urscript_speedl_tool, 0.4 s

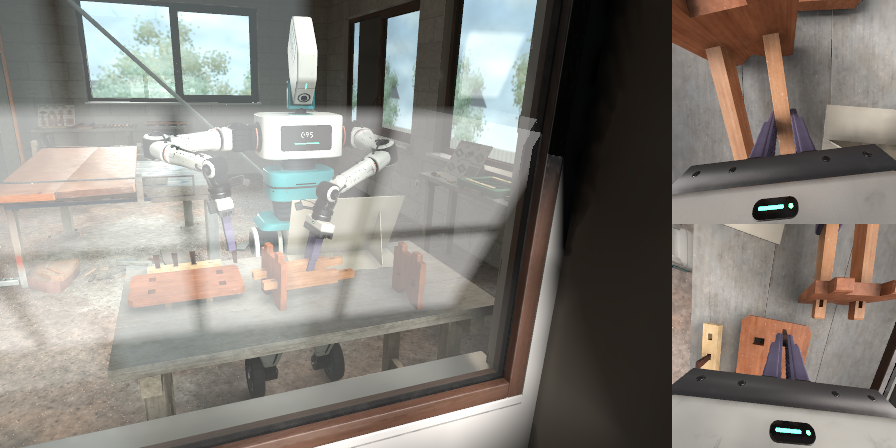R -324 517 1370, 14 99 2, 38 -3 -92, 7. L -79 597 1404, -23 96 -12, -45 0 89, 24. Base. Camera 668, 1 30 95, 100 -2 0

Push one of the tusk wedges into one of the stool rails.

speedl(in_tool([0.077, 0.274, -0.019, -0.20, -0.03, -0.23]), a=5) # right
rq_move(255) # right
speedl(in_tool([0.000, 0.000, 0.000, 0.00, 0.00, 0.00]), a=5) # left
rq_move(255) # left
set_base([0.000, 0.000, 0.000])
